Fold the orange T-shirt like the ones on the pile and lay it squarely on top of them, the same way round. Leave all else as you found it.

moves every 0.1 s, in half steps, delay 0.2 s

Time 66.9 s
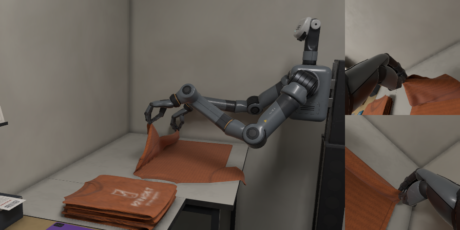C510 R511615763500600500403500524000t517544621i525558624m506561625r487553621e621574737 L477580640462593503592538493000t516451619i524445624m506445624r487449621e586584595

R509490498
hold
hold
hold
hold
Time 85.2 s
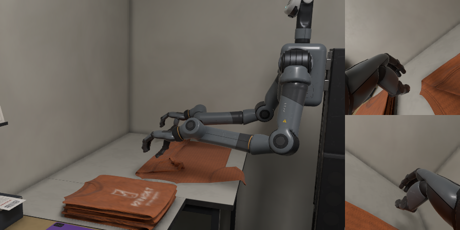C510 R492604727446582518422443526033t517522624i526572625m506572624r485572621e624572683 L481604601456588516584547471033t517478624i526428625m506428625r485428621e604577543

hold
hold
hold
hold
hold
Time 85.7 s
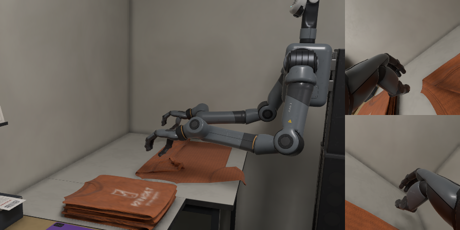C510 R495603726445582518423442526033t517522624i526572625m506572624r485572621e624572683 L483603600455588516583547471033t517478624i526428625m506428625r485428621e604577543

hold
R512508496496510491500t500501500i500499500m500499500r500499500 L531500501499494496500i500501500m500501500r500501500
R520516493493520480500t500504500i500498500r500497500e502506473 L561504504497486492500
R530514490491522479500t501509498i500496499m500498499e507506482 L575502503496484491500
R538510494491522479500t500501500i500499500m500500501r500497500e512506496 L578500500497484490500t500499500e561504511
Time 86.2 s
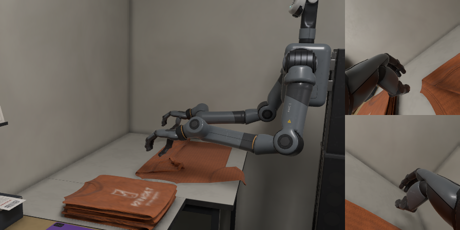C510 R497604726450584519422446531032t517522624i526571625m506571624r485571621e625573680 L488603601457589514585546473033t517478624i526429625m506428625r485428621e610578545

R539512495490520480500t500503499i500498500m500499500e512506506 L576500500498484491500e547498489
R538512496490520480500t500498501i500500501r500498500e514504512 L568504501498484491500r500501500e543496484
R539514498491516482500t500501500i500499500r500499500e518502517 L566508500497486490500i500501500m500501500e537492482
R540512500491514484500t501507499i500496499m500497500r500499500e521502521 L565508503497486490500t500499500e536492488
R546510500489512486500t500499501i500499500m500500501e525502526 L565506503498486491500e536494495
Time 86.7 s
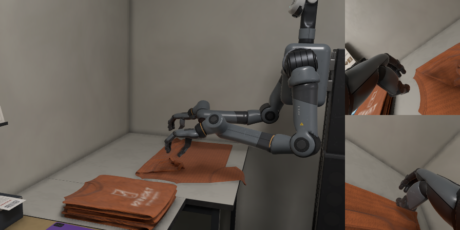C510 R508608724470594518421465550026t517527623i526569625m506570624r486568621e629574682 L508604601463593506591538486031t517477624i526429625m506429625r485429621e624577544

R548510501490508487500t500503500i500497500m500499500e529502525 L564506504498486491500e534494494
R548508501493504488500t499497501i500500501m500498500e531504517 L561508504498486491500e528492491
R550508502493502488500 L557510502500488490500e530492497
R555506506491500489500i500501500 L554510502500488490500e526492495
R563506510491498489500t500499500 L554510504498488491500e516492488
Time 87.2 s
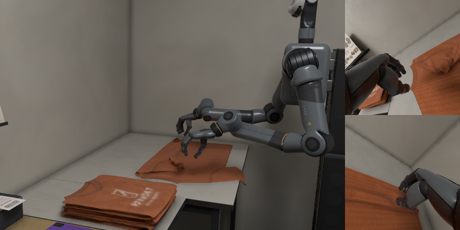C510 R521611724484598513422479559022t517529624i525566625m506567624r486567621e637575687 L526606601470595501595530498030t517476624i526430625m506430625r485430621e633575543

R572504515493498490500 L554510504500488493500e520494493
R576502520493498490500 L551512504501490492500t500499500r500501500
R578502523493496490500 L548512504500490490500i500501500m500501500
R581504526494496492500 L545512506500490490500e516494501
R582504528494496492500 L542512506501490492500e503494488
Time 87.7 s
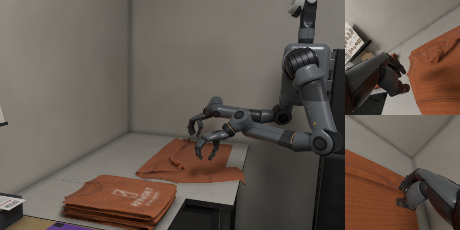C510 R540612728492600506419490558023t517527624i525567625m506567624r486567621e652577689 L540609602478597498597522508029t517476624i526430625m506430625r485430621e640573543

R581504526494496492500 L541512504501490492500e507494492
R577504525495494494500 L541514504501490492500
R574504524496494495500 L539514505501492492500
R567506522498494497500 L536516508501492492500
R559508518498494497500 L532518506500492493500e504498499
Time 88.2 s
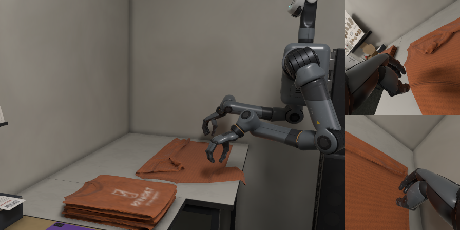C510 R562614735498600501416498555023t517527624i525567625m506567624r486567621e669574692 L552613604486599498597515518028t517476624i526431625m506431625r485431621e644572542

R554510514499494498500 L532520506500492493500e492500486
R548514511500494500500 L531522504502492493500e498500491
R546518510500492500500 L529524505502494493500
R543522510499490498500 L529524505501494492500
R540526512500490500500 L528524507502494493500
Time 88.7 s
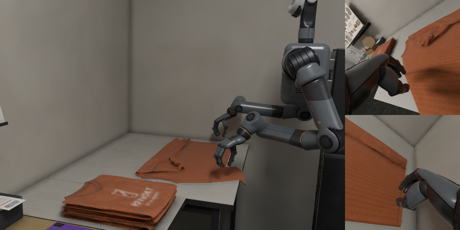C510 R577617740500600500413499549023t517527624i525567625m506567624r486567621e682570692 L561618605492600498596508525028t517476624i526431625m506431625r485431621e645571542

R537528509500488500500 L526526508502494493500e499500498
R533530507500488500500 L522528506502494493500e492502496
R528528507498490501500 L518526504502494493500e489504496
R518518504498494501500 L511516504e490502497
hold
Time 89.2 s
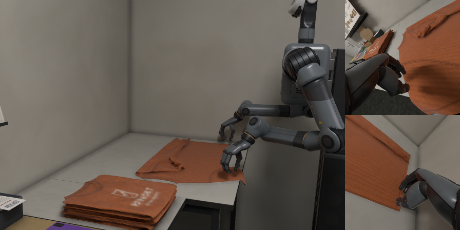C510 R587624742500600500408500540023t517527624i525567625m506567624r486567621e689566693 L569625607499600500595501531028t517476624i526431625m506431625r485431621e645571542

hold
hold
hold
hold
R497504500 L500504500
R496514501 L500514500
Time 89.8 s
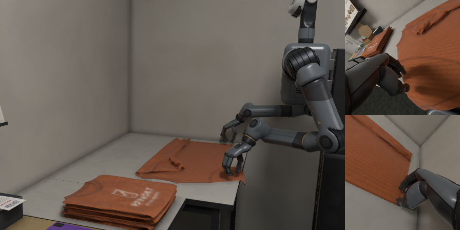C510 R588626743499600500408499538023t517527624i525567625m506567624r486567621e690565693 L570627608500600500595500532028t517476624i526431625m506431625r485431621e645571541

R496520501 L500520500
R497520502 L500520500
R498516501 L500516500
R500512500 L500510500
R500508500 L500508500
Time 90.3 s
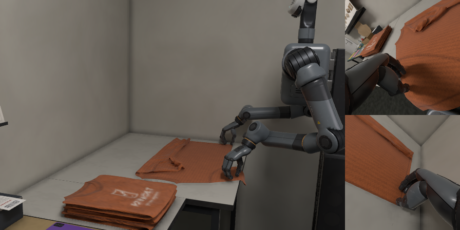C510 R587630743499600500408499538023t517527624i525567625m506567624r486567621e688566693 L569631608500600500595500532028t517476624i526431625m506431625r485431621e644571542

R500506500 L500506500
R502506499500498497500 L500506500
R502506499 L500506500
R500508500499500498500 L500508500
hold
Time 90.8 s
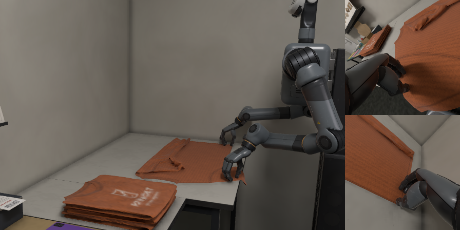C510 R587631743500600501407500538023t517527624i525567625m506566624r486567621e688566693 L569632608500600500595500532028t517475624i526431625m506431625r485431621e644572542

R502506499m500501501 L500506500
hold
hold
Li500499500
Rm500502501
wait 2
Rt500501500m500501500r500498500 Lt500498500i500502501m500502500r500502500
R500508500t500505499i500498500m500499500r501494500 L499506498t500495499i500501500m500501500r500506500
R498508501t501509498i500496499m500497499 Lt501489498i500504499m500503499
Rt501513496i499493498m500496499 L497506500t501484496i499508498m500505499r500504500
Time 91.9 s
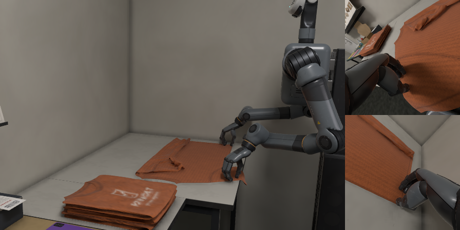C510 R587631743499600500407499538021t517528624i525566624m506566624r486564621e687566693 L569632608499600501595500532026t517474624i525432625m506432625r486433621e644572542

R500506500t501513496i499493498m500496499r500498500 L496504498t501486496r500502500
R500506500 L496504498i500506498m500504499r500502500
R498506501i500496499r500499500 L499506498t501495499i500505499m500503499r500503500
Rm500498500r500498500 L499504498
R500506500t500503500i500497500 L499504498m500502500r500502500
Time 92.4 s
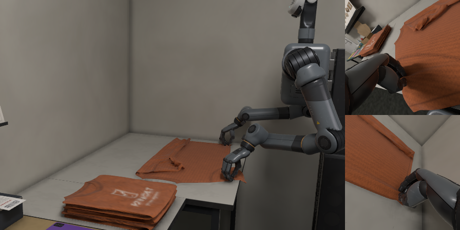C510 R586631743500600500407500538001t518543620i525559623m506561623r486560621e687567694 L568633607499600500595500532002t518458619i525440622m506438623r486438621e643572542

R498508501 L496506498t500497499i500503499m500502500r500502500
Rt501504499i500497499m500498500r500499500 L496506498i500504499m500502500r500502500
R500508503t501505498i500497499m500498500r500498500 L496506498t500496499m500502500
Ri500496499 L496506498r500501500
R498506501 L496506498r500501500
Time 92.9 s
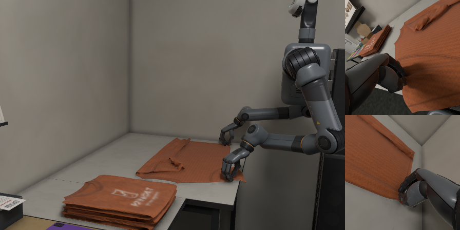C510 R586631744500600500407500538000t517543620i524557623m506558623r486558621e686567694 L568633607499600501595500531000t518458620i525442622m506441623r486441621e643572542

R498506501 L496506498t501495499i500503500m500501500r500501500
Rt501506498m500499500r500499500 L496506498m500501500
Lt501494498r500501500
R498508501m500499500 Lt501493498i500504499m500502500r500502500
hold
Rm500499500
R500506503 Lt501492498m500502500
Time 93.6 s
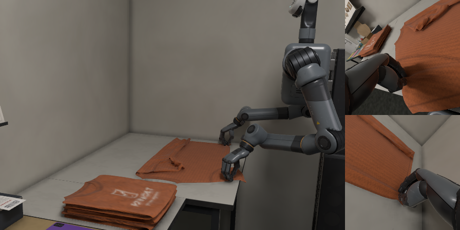C510 R585631744500600500407500538000t517542621i524556623m506557623r487556621e686567694 L567633607499600501595500531000t517458621i524443623m506442623r487444621e643572542

Li500505499
Lt501492497m500502499r500501500
Rt501507498 Lt501491497m500503499
Li500506498r500502500
R498504501i500496499m500499500 L497502500499502498500r500501500
R497498502497500492500r500499500 L494484499498506494500
R495490504495500486500m500498500 L492462499500512490500m500503499
R492486506493502485500t501507498 L487452503501514489500r500501500
R491484504493502485500i500495499 L485454504501514492500
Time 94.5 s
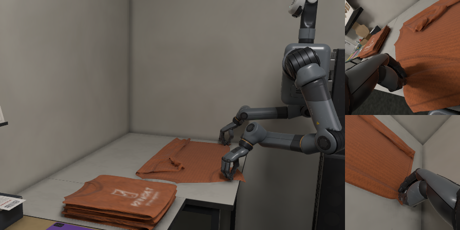C510 R585630744505600498407505538000t517543621i524557623m506557623r487555621e684567697 L566629607503600500596497527000t517458622i524443624m506443624r487446621e643572541

R490484503495500486500t501507498r500499500 L481454505501514492500t502490496m500503499
R487484503495500486500m500498500 L476456505501514492500
R486486505493502485500t501505498i500495498r500498500 L473460508501514492500
R485488507493502485500t501505498m500498499 L470462507501516492500e463514508
R484490505495500486500t500493503i500501501m500500501r500497500 L468464507501514492500e459514509
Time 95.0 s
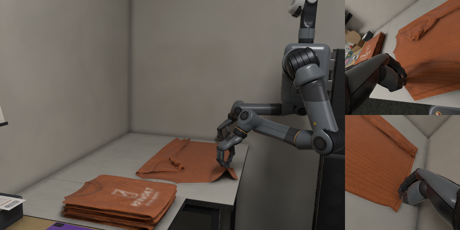C510 R582626745518598492410520538000t517546620i524556623m506555623r487554621e677566703 L561617608511599501598489514000t517458622i524443624m506444624r487447621e638574542

R488492504497500492500t500495503i500499501m500497501r500497500 L479480506501508494500
Rt500497503i500498501r500499500
R502500499500500500500t500501501i500496500m500497500 L502500499
Rt500501500i500499500m500499500
Rt501508497i500496498m500497499
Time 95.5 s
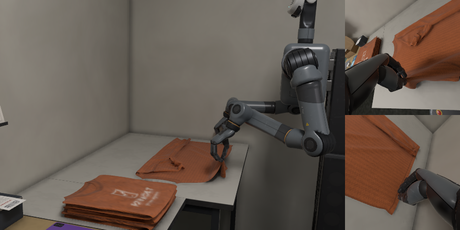C510 R580625746525596490411527538000t517541624i524554625m506552624r487551621e672566706 L557612609515599500599485507000t517458622i524443624m506444624r487447621e632576544

Rt502513495i499493497m500495498
Rt502513495
Rt501504499i500497500m500499500
Rt500502500i500498500
hold
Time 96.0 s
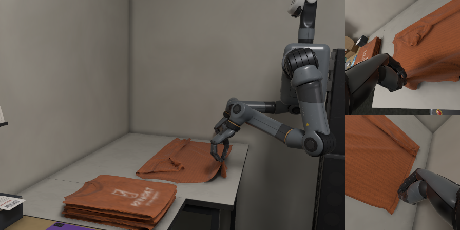C510 R580625746525596490411527538000t517543623i524554625m506551624r487551621e672566706 L557612609515599500599485507000t517458622i524443624m506444624r487447621e632576543

hold
R504500495501500504500
R507500490504498509500t500501499i500499499m500500499r500501500
R509500488506498511500t500494500i500504500m500507500r499507500
R507500490506500511500t500497500i500501500m500503500r500503500
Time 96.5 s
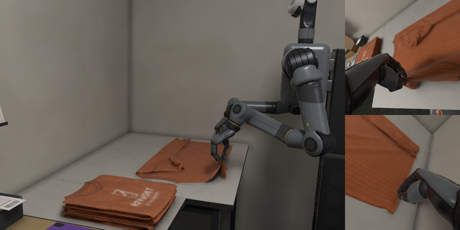C510 R581625745521597491410523537000t517542624i524554625m506551625r487552621e675566705 L557612609515599500599485507000t517458622i524443624m506444624r487447621e632576543

R506502491503500510500t500492500i501506500m500507500r499507500
R506502491503498510500t500497500i500502500m500502500r500502500
R505502494504498509500t500492500i501507500m500507500r499507500
R505502496504500509500t500497500i500502500m500503500r500503500
R505504496504500509500t500493500i501507500m500507500r499507500
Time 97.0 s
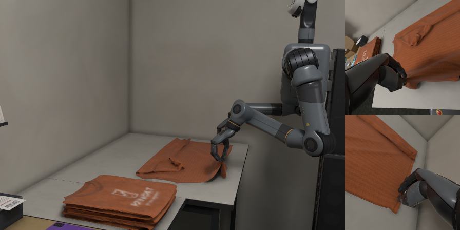C510 R582625742512599495408513537008t516534623i525559625m506559624r486559621e681566700 L557612609515599500599485507000t517458622i524443624m506444624r487447621e632576543

R504508495504500509500t500498500i500502500m500502500r500502500
R504508495503500508500t500493500i501507500m500507500r499506500
R503508498503500508500t500498500i500502500m500502500r500502500
R502510499503500508500t500493500i501507500m500507500r499507500
R503512498503500508500t500493500i501506500m500506500r499507500
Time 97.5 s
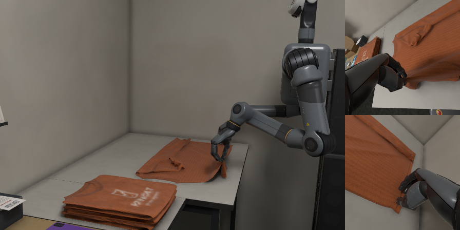C510 R583627742504600499407504538023t516527623i525567625m506567624r486567621e684567696 L557612609515599500599485507000t517458622i524443624m506444624r487447621e632576543

hold
R500502500r500502500
hold
hold
R500500500
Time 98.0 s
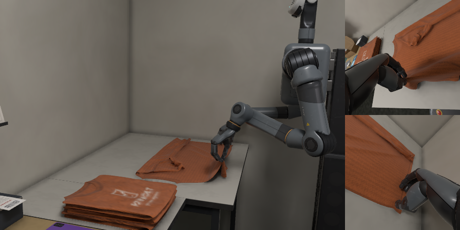C510 R583628742500600500407500538036t516520623i526573625m506573624r485573621e685567694 L557612609515599500599485507000t517458622i524443624m506444624r487447621e632576543

R502508499
R503516498
R503514498
R502508499
R502508499
R502508499
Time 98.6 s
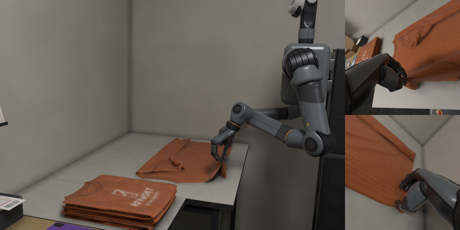C510 R584631741500600500407500538036t516520623i526573625m506573624r485573621e685568693 L557612609515599500599485507000t517458622i524443624m506444624r487447621e632576543

R502508499
hold
hold
Ri500501501m500501501
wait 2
Rt501503500i500499500m500499500r500495500
R500508500t501507499i500496499r501493500
R498508501t501514497i499492498m500496499
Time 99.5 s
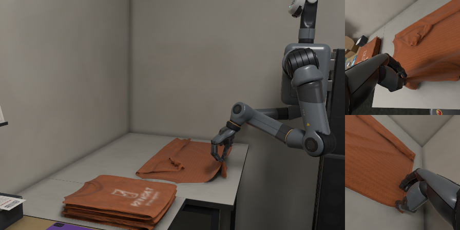C510 R583631741499600501407499538035t516521623i526572625m506573625r485572621e685568693 L557612609515599500599485507000t517458622i524443624m506444624r487447621e632576543

R498508501t502520495i499488497m500494498
R498508501t502520494i499487497m500493498r500498500
R498506501t501515496i499490498m500494499r500497500
Rt501510497i499492498m500495500r500496500
R498506501t500506498m500496500r500496500
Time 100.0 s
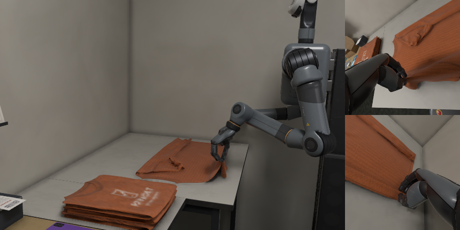C510 R582631742500600501407500538003t518543618i525560622m506564622r486565621e684568694 L557612609515599500599485507000t517458622i524443624m506444624r487447621e632576543

Rt501506498i499493498m500496500r500496500
R498506501t501505499i499494499r500497500
R497508502t501507498i499492499m500497500r500497500
R497508502r500497500
R497508502t501512495i499491497m500496499r500497500
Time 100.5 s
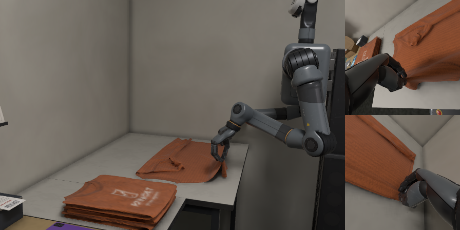C510 R582631742500600501407500538000t518543620i524558623m506560623r486560621e683568694 L557612609515599500599485507000t517458622i524443624m506444624r487447621e632576543

R497508502t501512496m500496499r500497500
R497508502t502514495i499491497m500496499
R497506502t502515494i499490497m500496499
R497506502t503515494m500495499r500498500
R495508504t503515494i499490496
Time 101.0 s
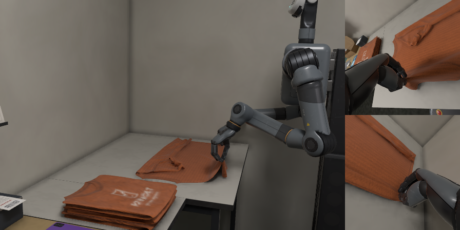C510 R581631742500600500407500538000t517543620i524555623m506558623r487556621e682568695 L557612609515599500599485507000t517458622i524443624m506444624r487447621e632576543

Ri499490496m500494498r500498500
Rt502514494
R501506502r500499500
Ri499491496m500494498r500499500
hold
Rt503515494i499490496
Rr500499500
Rt503515493
Ri499489496
Rt503515493m500493498
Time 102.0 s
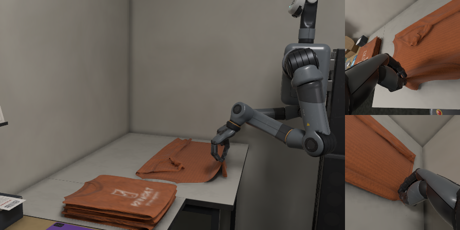C510 R580631743500600501407500538000t517546620i524553623m506557624r487552621e682569695 L557612609515599500599485507000t517458622i524443624m506444624r487447621e632576543

Rr500499500
Rt503516493m500493497
R500502503496500495500i499488495 L492492503500504497500
R496494505493500488500m500493497r500499500 L482484506501508494500
R493486508492500483500 L474480509501510494500
R490482507491500482500t504516493 L473480511501510494500
R490482507491500482500 L474480509501510494500
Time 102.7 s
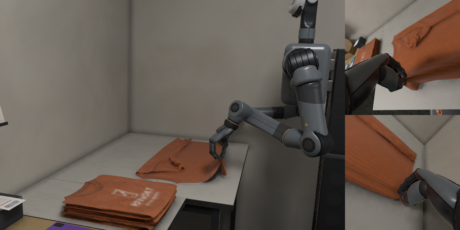C510 R580630743507600497408508537000t516547620i524553624m506556624r487551621e679568699 L554609610518598500598482502000t517458622i524443624m506444624r487447621e628577545

R490484507492500483500m500492497r500499500 L472482506501510494500
R489486506492500483500t504516492 L469484509501510494500
R486486505494502482500i499487494m500492496 L467484510500510493500e450504510
R483488508494502482500 L466486511500510493500e444502505
R483490508492502483500t504516492 L464488510500512493500e441500502
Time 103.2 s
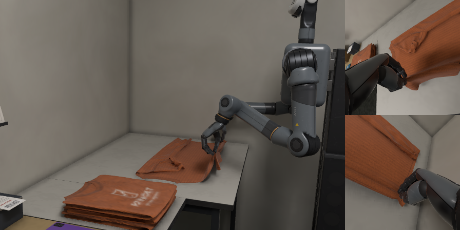C510 R577625745524597490411526537000t516547620i524553624m506555625r487550621e670566706 L546604613524597498597476493000t517458622i524443624m506444624r487447621e618579549

R483490508492502483500 L464488512500512493500e445498507
R483492508492502483500 L461488512499510496500e450498513
R482494509492502483500 L461488512499510496500
R480494507492502483500 L460490513498512494500
R486496505495502486500 L470494510499508496500
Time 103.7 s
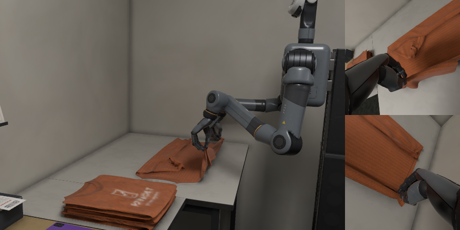C510 R573623746539590482417543536000t516547620i524553624m506555625r487550621e657564712 L536601615529596494594470483000t517458622i524443624m506444624r487447621e603579552

R494498502
hold
hold
L502498499
hold
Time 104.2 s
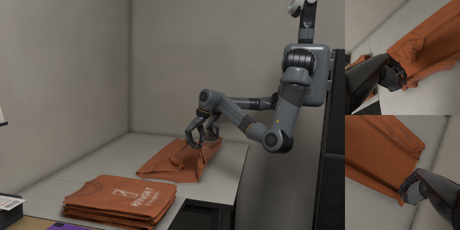C510 R571622747544587480420548535000t516547620i524553624m506555625r487550621e652563713 L532600617531595493593468480000t517458622i524443624m506444624r487447621e599578554

hold
R498502501 L497502500
hold
hold
hold
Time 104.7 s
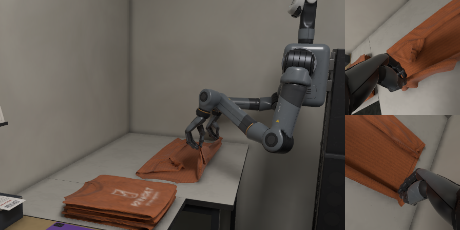C510 R571623747544588480420548535000t516547620i524553624m506555625r487550621e652563713 L532601617531595493593469480000t517458622i524443624m506444624r487447621e599578554

hold
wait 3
R494498502499500498500 L485502504500508497500
R487498503498500494500 L467504510500514497500
R484500502498502491500 L460506513500516497500
R484500505497502492500 L461508512500516497500
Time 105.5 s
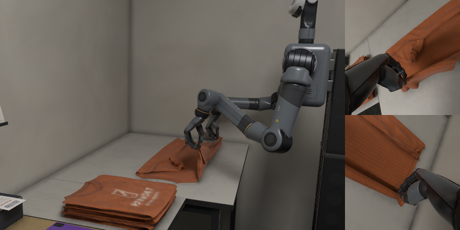C510 R571623747545587479420549535000t516547620i524553624m506555625r487550621e651563713 L530601617531595492592468476000t517458622i524443624m506444624r487447621e598578554

R485498504 L463508511499514498500
R488498501499500496500 L466508511499514498500
R490500503499502496500 L467512510500514497500
R488502504 L466518511499514496500
R488504504499502498500 L464524512498514497500
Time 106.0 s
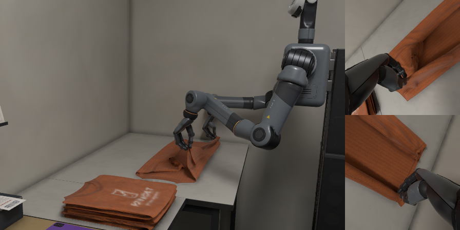C510 R566623748550584477424555535000t516547620i524553624m506555625r487550621e642561715 L519604620533594486586465463000t517458622i524443624m506444624r487447621e586574558

R491504504 L464526512499514498500
R491504504500502497500 L469530511499514498500
R491504502 L470532510499512498500
R490504503 L472532509500512500500
R491506502 L476532508503512500500
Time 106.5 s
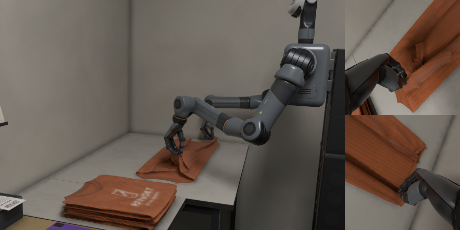C510 R563624749551582475426557536000t516547620i524553624m506555625r487550621e638560715 L509611623533592480579461453000t517458622i524443624m506444624r487447621e578571562

R491506502500502500500 L479534509501510502500
R492504503 L482534509500508500500
R492506503 L485534507500508500500
R494506502 L486532505501508502500
L492520503501506502500
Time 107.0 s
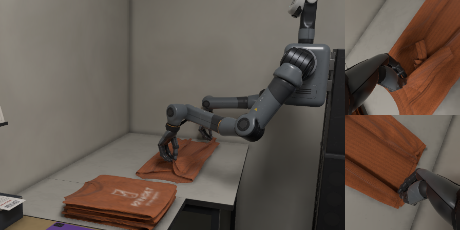C510 R561625750551582475426557537000t516547620i524553624m506555625r487550621e634560714 L503620625532592477574461445000t517458622i524443624m506444624r487447621e574568565

hold
L500500500
R500500500
hold
hold
